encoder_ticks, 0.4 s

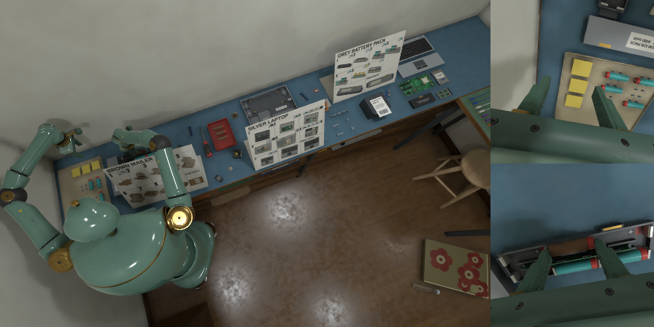R joints 120 6 -128 74 -81 74 34, 575 -51 30, 0 0 -100, 1 -100 0, 64. L joints 128 25 -116 69 148 -102 -21, 617 190 171, 0 0 -100, -100 1 0, 61. Torso joints 226. Base. Camera -100 -482 1354, 29 -8 -95, -33 -94 -2
3417,2115,592,2894,1127,2885,2438,64,3501,2327,724,2838,3728,893,1814,61,226,0,0,2048

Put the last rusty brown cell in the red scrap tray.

3421,2116,593,2895,1128,2888,2437,57,3502,2328,724,2838,3729,893,1814,61,226,0,0,2048
